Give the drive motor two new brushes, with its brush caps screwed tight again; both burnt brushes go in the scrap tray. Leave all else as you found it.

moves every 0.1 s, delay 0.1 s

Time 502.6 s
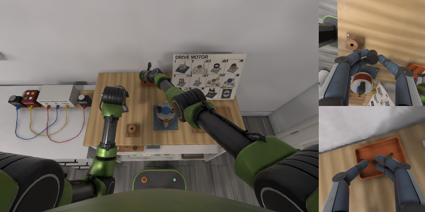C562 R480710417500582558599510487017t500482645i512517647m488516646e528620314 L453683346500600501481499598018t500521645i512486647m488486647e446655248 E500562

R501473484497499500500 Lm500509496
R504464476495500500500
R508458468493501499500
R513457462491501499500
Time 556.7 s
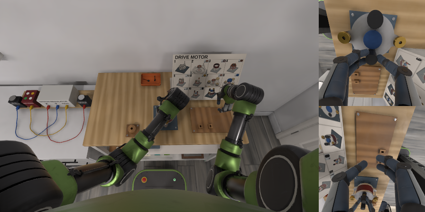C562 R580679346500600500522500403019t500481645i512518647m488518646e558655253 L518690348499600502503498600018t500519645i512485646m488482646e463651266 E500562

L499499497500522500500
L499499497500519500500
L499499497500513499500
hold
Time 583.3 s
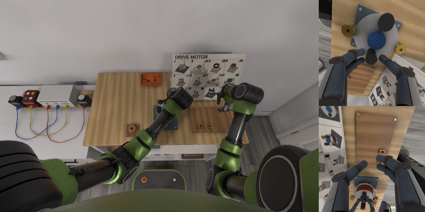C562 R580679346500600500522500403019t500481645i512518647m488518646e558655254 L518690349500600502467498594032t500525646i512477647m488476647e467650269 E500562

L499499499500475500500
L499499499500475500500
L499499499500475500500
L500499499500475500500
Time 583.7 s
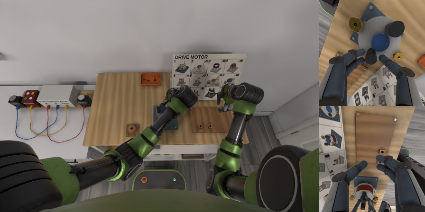C562 R580679346500600500522500403019t500481645i512518647m488518646e558655254 L518690348499600502441498581032t500525646i512477647m488476647e470648273 E500562

L499500499500475500500
L499499499500477500500
L499499499500480500500
L499499499500486500500
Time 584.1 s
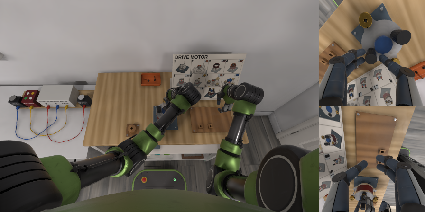C562 R580679346500600500522500403019t500481645i512518647m488518646e558655254 L519690348499600502423498564032t500525646i512477647m488476647e473647275 E500562

L499499499500492500500
hold
hold
hold
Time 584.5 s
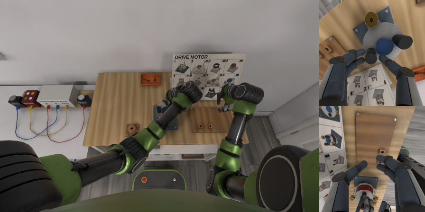C562 R580679346500600500522500403019t500481645i512518647m488518646e558655253 L519690348499600502415498553032t500525646i512477647m488476647e474646277 E500562

Lt500495500i500505500m500505500
Lt500494500m500506500
Li500506500
Lt500494500i500506500m500506500
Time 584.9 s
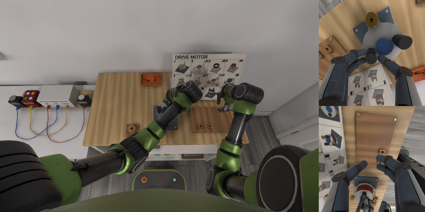C562 R580679346500600500522500403019t500481645i512518647m488518646e558655254 L519690348499600502415498553024t500521646i512480647m488480647e474646277 E500562

Lt500494500i500506500m500501500
Lt500497499i500502499m500503499
Lt500494497i500505498m500506498
Lt500490495i500508496m500510496
Lt500489495
Lt500489496i500509497m500510497
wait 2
L499499499500504500500
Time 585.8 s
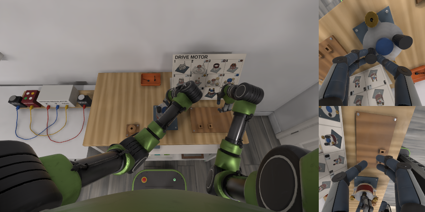C562 R580679346500600500522500403019t500481645i512518647m488518646e558655253 L519690348499600502416498554018t500518645i512483646m488482647e474646277 E500562

L499499499500509500500
L499499499500516500500
L499499499500521500500
L499499499500524500500
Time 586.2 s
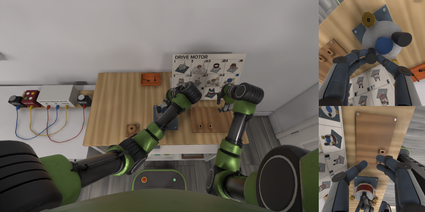C562 R580679346500600500522500403019t500481645i512518647m488518646e558655253 L519690348499600502424498565018t500518645i512483647m488483647e473647275 E500562

L499499499501525500500
L499499499501525500500
L499499498501525500500
L499499499500525500500
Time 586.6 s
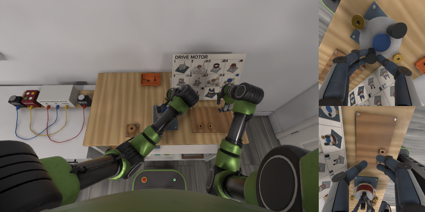C562 R580679346500600500522500403019t500481645i512518647m488518646e558655253 L519690349499600502443498582018t500518645i512483647m488483647e470648272 E500562

L499499499500525500500
L499499499500525500500
L499499498500525500500
L499499498500525500500
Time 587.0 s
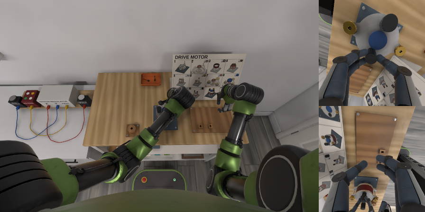C562 R580679346500600500522500403019t500481645i512518647m488518646e558655253 L518690349500600502472498596018t500518645i512483647m488483647e466650269 E500562

L498499498501525500500
L498499498501525500500
L498499498500525500500
L498499498500525500500
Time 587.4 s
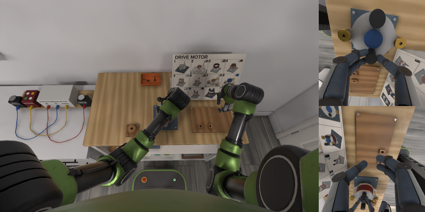C562 R580679346500600500522500403019t500481645i512518647m488518646e558655253 L518690349500600503501497600018t500518645i512484646m488483647e463651266 E500562

L498499498500525500500
L498499499500522500500
L498499499500518500500
L498499499500511500500
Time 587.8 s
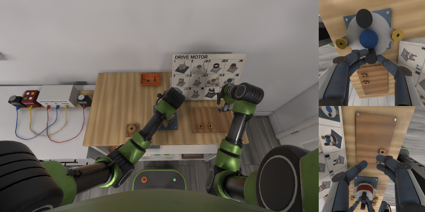C562 R580679346500600500522500403019t500481645i512518647m488518646e558655253 L518690349500600502525498597018t500518645i512484646m488483647e461652265 E500562

hold
hold
hold
hold
Lt500494499i500504499m500504499
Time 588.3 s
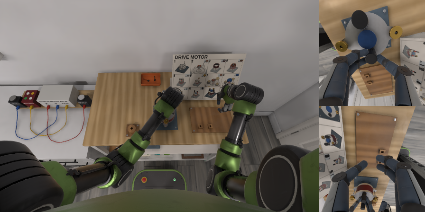C562 R580679346500600500522500403019t500481645i512518647m488518646e558655254 L518690349500600502532498595019t500519646i512483647m488483647e460652265 E500562

Lt500501500i500501500m500501500
Lt500502500i500498500m500499500
Lt500503500i500497500m500497500
Lt500503500i500496500m500496500
Lt500504500i500495500m500494500
Li500496500
Lm500498500
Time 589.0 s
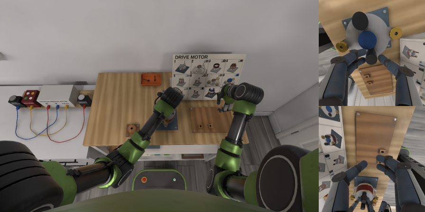C562 R580679346500600500522500403019t500481645i512518647m488518646e558655254 L518690349500600502531498595030t500524646i512478647m488477647e461652265 E500562

hold
Li500499500
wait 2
L499500499500498500500
L499500499500493500500
L499499499500487500500
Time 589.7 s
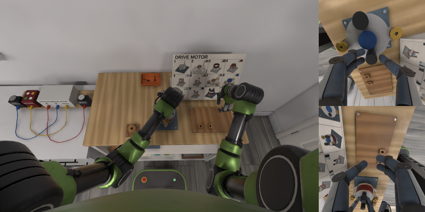C562 R580679346500600500522500403019t500481645i512518647m488518646e558655254 L518690349500600502529498596032t500525646i512477647m488476647e461652265 E500562

L499499499500482500500
L499499499500478500500
L499499499501476500500
L499499499501475500500
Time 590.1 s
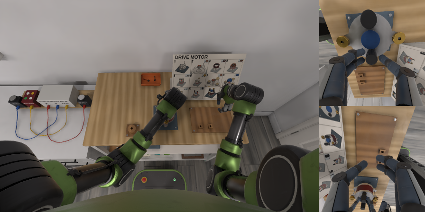C562 R580679347500600500522500403019t500481645i512518647m488518646e558655254 L518690349500600502510498599032t500525646i512477647m488476647e462652266 E500562

L500499499501475500500
L499499499500475500500
L499499499500475500500
L499499499500475499500
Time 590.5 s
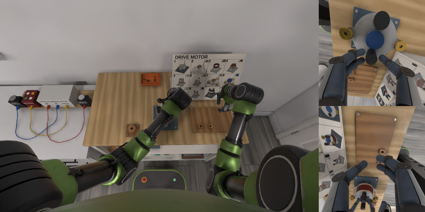C562 R580679347500600500522500403019t500481645i512518647m488518646e558655254 L518690349500600502481497598032t500525646i512477647m488476647e465651268 E500562

L499499499500475500500
L499499499500475500500
L499499499500475500500
L499499499500475500500
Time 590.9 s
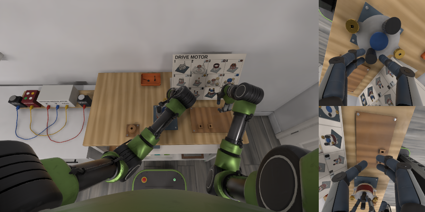C562 R580679346500600500522500403019t500481645i512518647m488518646e558655254 L518690349499600502450498587032t500525646i512477647m488476647e469649271 E500562

L499499499500475500500
L499499499500475500500
L499500499500475500500
L499499499500476500500
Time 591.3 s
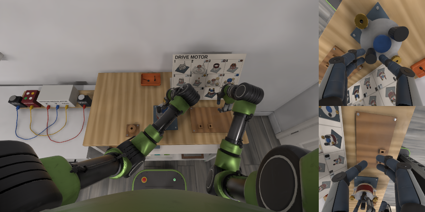C562 R580679346500600500522500403019t500481645i512518647m488518646e558655254 L518690348499600502430498572032t500525646i512477647m488476647e471648273 E500562

L499499499500480500500
L499499500500486500500
L499499499500492500500
hold
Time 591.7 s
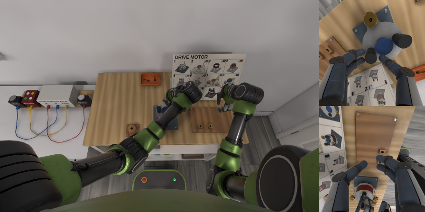C562 R580679346500600500522500403019t500481645i512518647m488518646e558655253 L519690349498600502416498554032t500525646i512477647m488476647e474646277 E500562

L499499499
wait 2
Lt500494500i500506500m500507500
hold
Lt500494500
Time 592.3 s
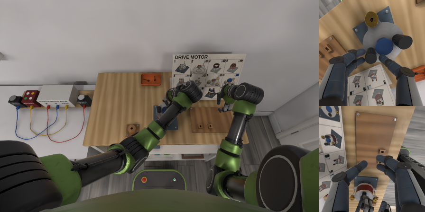C562 R580679346500600500522500403019t500481645i512518647m488518646e558655254 L519690349498600502415498553027t500523646i512479647m488479647e474645277 E500562

Lt500494499i500506499m500502499
Lt500494500i500501500
Lt500496499i500504499m500506498
Lt500493497i500507498m500509497
Lt500493496i500508497
Lt500492496i500508497m500509497
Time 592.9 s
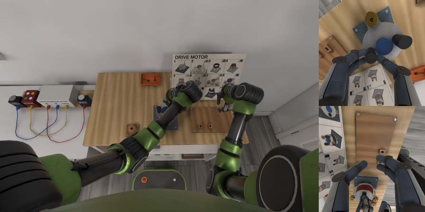C562 R580679346500600500522500403019t500481645i512518647m488518646e558655253 L519690349498600502415498553019t500518645i512482647m488482647e474645277 E500562

Lt500492497
hold
Lm500508498
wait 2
L499499499500505500500
L498499499500510500500
L498499499500516500500
L498499499500520500500
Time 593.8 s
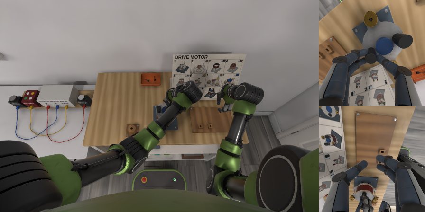C562 R580679346500600500522500403019t500481645i512518647m488518646e558655253 L519690349499600502418498557018t500518645i512482647m488483647e474646276 E500562

L498499498501523500500t500490497i500509497m500509497
L498499498501525500500t500489497i500510497m500510497
L498499499500526500500m500511497
L498499499500526500500t500489496
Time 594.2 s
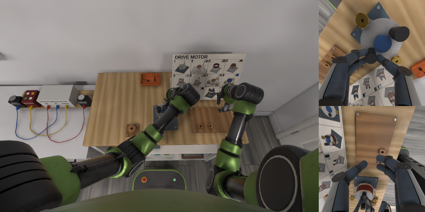C562 R580679346500600500522500403019t500481645i512518647m488518646e558655253 L518690349499600502434498575018t500518645i512483647m488483647e471648273 E500562

L498499499500526501500
L498499498500525500500
L498499498500525500500
L498499498500525500500
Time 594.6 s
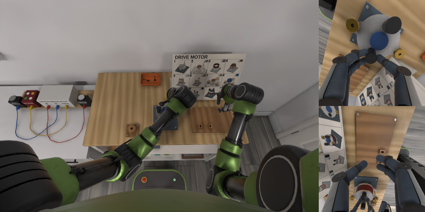C562 R580679346500600500522500403019t500481645i512518647m488518646e558655253 L518690349499600502459498591018t500518645i512483647m488483647e468650270 E500562

L498499498501526500500
L498499498501526500500
L497499498500526500500
L497499498500525500500
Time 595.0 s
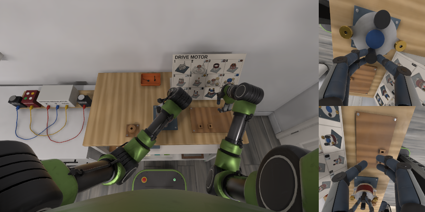C562 R580679346500600500522500403019t500481645i512518647m488518646e558655253 L518690349500600502487498599018t500518645i512483647m488483647e464651267 E500562

L497499499500525500500
L498499499500525501500
L498499499500522501500
L497499499500518500500
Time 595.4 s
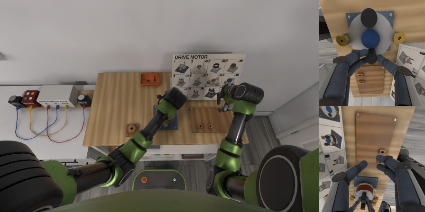C562 R580679346500600500522500403019t500481645i512518647m488518646e558655253 L518690349500600502515498599018t500518646i512483647m488483647e461652266 E500562

hold
L497499499500506500500
hold
hold
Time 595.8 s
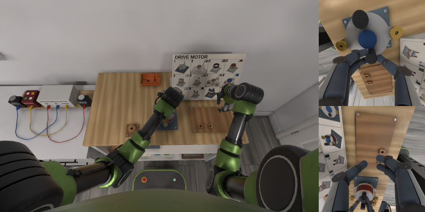C562 R580679346500600500522500403019t500481645i512518647m488518646e558655254 L518690349500600502531498595018t500518646i512484647m488483647e460652266 E500562

hold
L499499499
hold
hold
L498499499
L499499499
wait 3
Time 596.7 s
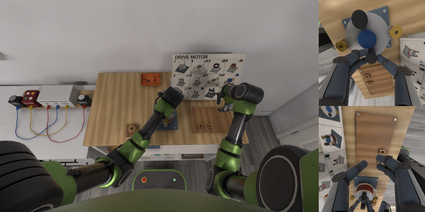C562 R580679346500600500522500403019t500481645i512518647m488518646e558655254 L519690349500600502531498595018t500518645i512483647m488484647e461652266 E500562

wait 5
Lt500493498i500505498m500505498
Lt500499500i500501500m500501500
Lt500501500i500499500m500499500
Lt500503500i500497500m500498500
Lt500504500i500496500m500496500
Lt500506499i500494499m500493499
Lt500504500i500496500
Lt500502500m500497499
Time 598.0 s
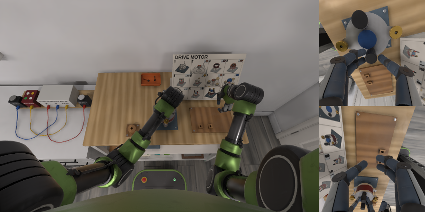C562 R580679347500600500522500403019t500481645i512518647m488518646e558655254 L519690349500600502532498595029t500524645i512478647m488478647e461652266 E500562

Li500499500
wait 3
L499500499500498500500
L498500499501494500500
L498500499501488499500
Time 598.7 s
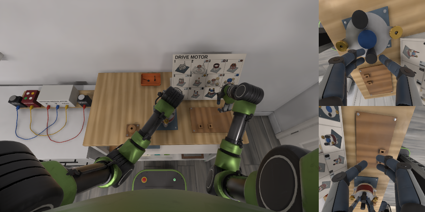C562 R580679346500600500522500403019t500481645i512518647m488518646e558655254 L519690349500600502530498595032t500525646i512476647m488476647e461652266 E500562

L498499498501482499500
L498499498500478500500
L499499499500476500500
L499499499500475500500
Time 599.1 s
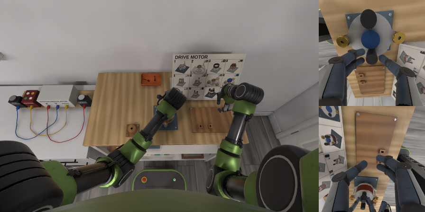C562 R580679347500600500522500403019t500481645i512518647m488518646e558655254 L518690349500600502507498600032t500525646i512476647m488476647e462652266 E500562

L500499499500475500500
L499500499500474500500
L499499499500475500500
L499499499501475500500
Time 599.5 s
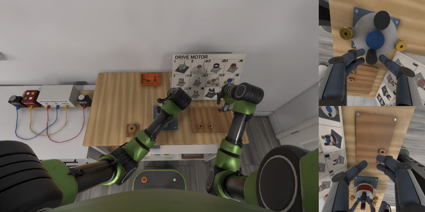C562 R580679346500600500522500403019t500481645i512518647m488518646e558655254 L518690348500600502481498598032t500525646i512476647m488476647e465651268 E500562

L499499499500475500500
L499499499500475500500
L499498500500475500500
L499498500500475500500
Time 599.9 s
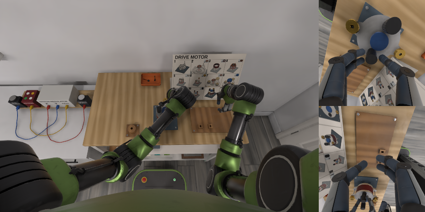C562 R580679347500600500522500403019t500481645i512518647m488518646e558655254 L518690349499600502454498589032t500525646i512476647m488476647e468650270 E500562

L499499499500475500500
L499499499500475500500
L499499498500475500500
L499499499500476500500
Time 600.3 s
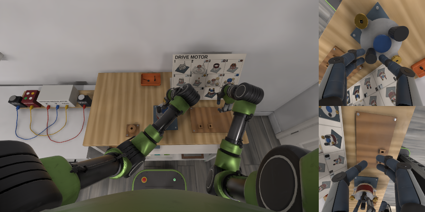C562 R580679346500600500522500403019t500481645i512518647m488518646e558655254 L518690348499600502431498572032t500525646i512476647m488476647e471648273 E500562

L499499498500480500500
L500499499500485500500
hold
L499500499
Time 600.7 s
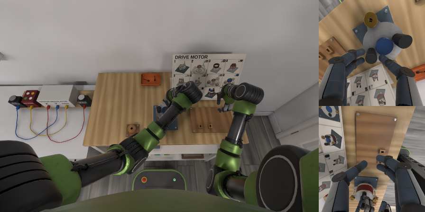C562 R580679346500600500522500403019t500481645i512518647m488518646e558655254 L519690348498600502416498555032t500525646i512476647m488476647e474646276 E500562

hold
hold
Lt500496500i500503500m500503500
Lt500494500i500505500m500505500
hold
